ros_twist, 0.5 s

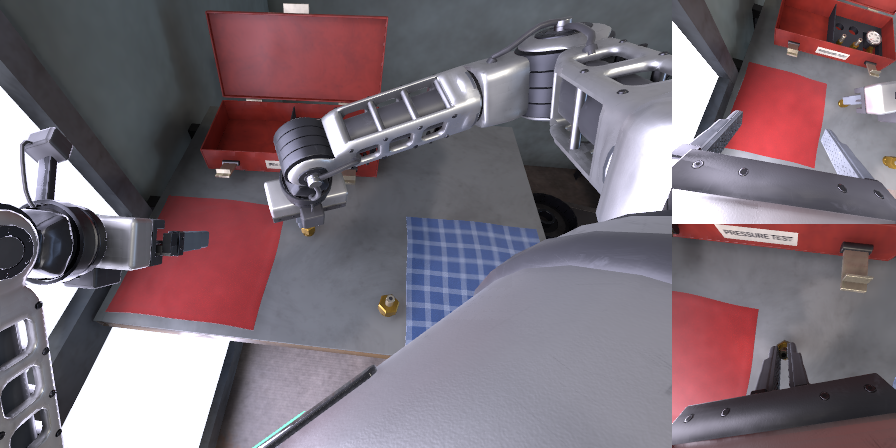R 407 -179 42, 25 -8 -97, -29 -96 0, 11. L 416 31 153, 45 -35 -82, -61 -79 0, 110. Base. Head -33 55. Camera 101 -39 502, 48 -31 -82, -54 -84 0

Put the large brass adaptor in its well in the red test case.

right_twist: {linear: {x: 0.050, y: -0.030, z: 0.103}, angular: {x: 0.02, y: 0.00, z: -0.01}}
right_gripper: {position: 0.008}
left_twist: {linear: {x: 0.000, y: 0.000, z: 0.000}, angular: {x: 0.00, y: 0.00, z: 0.00}}
left_gripper: {position: 0.110}
cmd_vel: {linear: {x: 0.000, y: 0.000}, angular: {z: 0.000}}
head: {pan: 0.00, tilt: 0.00}
